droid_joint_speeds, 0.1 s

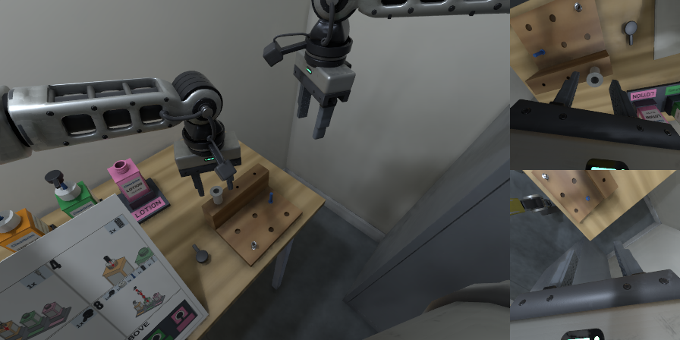R joints 116 50 -116 104 -75 81 137, 440 -239 253, 0 0 -100, 100 1 0, 60. L joints 87 8 -99 85 -92 81 76, 425 -31 142, -1 0 -100, 2 100 0, 50. Torso joints 484. Base. Head -17 49. Camera 115 -23 535, 63 -20 -75, -30 -96 0

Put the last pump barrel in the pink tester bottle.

[0.00, 0.00, 0.00, 0.00, 0.00, 0.00, 0.00, 0.45, -0.03, 0.00, -0.02, -0.02, -0.03, -0.03, -0.02, 0.54, 0.000, 0.000, 0.000, 0.00, 0.00, 0.00]
